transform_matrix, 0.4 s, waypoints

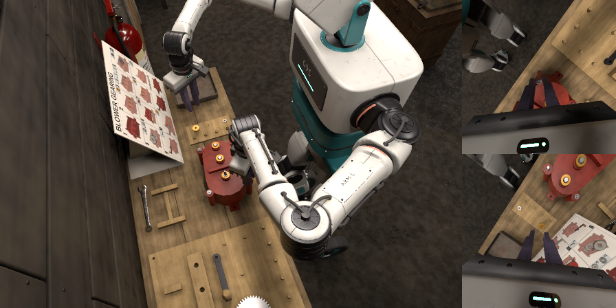R 445 -204 964, 0 0 -100, 85 52 0, 24. L 341 99 918, 0 0 -100, 68 73 0, 21. Base. Camera 459 559 1824, -8 -52 -85, -96 27 -7
right matrix: -0.525 0.851 -0.003 0.445 0.851 0.525 0.000 -0.204 0.002 -0.003 -1.000 0.964; gripper: 0.024
left matrix: -0.732 0.682 0.002 0.341 0.682 0.732 0.000 0.099 -0.001 0.001 -1.000 0.918; gripper: 0.021
base: 0.000 0.000 0.000

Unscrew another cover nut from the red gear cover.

right matrix: -0.525 0.851 -0.004 0.445 0.851 0.525 0.000 -0.204 0.002 -0.003 -1.000 0.964
left matrix: -0.737 0.676 0.002 0.341 0.676 0.737 0.000 0.099 -0.001 0.002 -1.000 0.918; gripper: 0.000
